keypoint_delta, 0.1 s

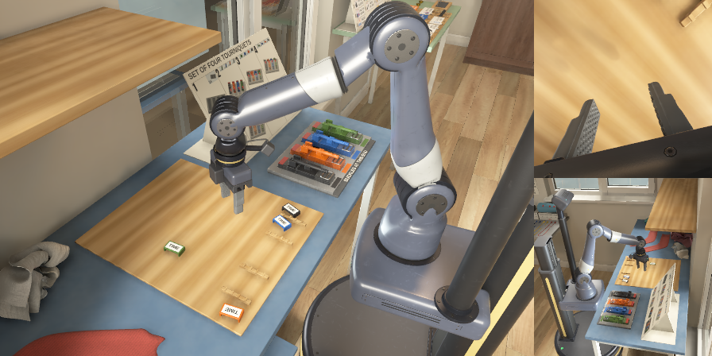R -79 625 695, -2 100 2, 53 3 -85, 53. Base. Camera 698, 0 63 78, 100 0 0

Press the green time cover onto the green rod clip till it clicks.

R449503462486500484517498508 B500500500
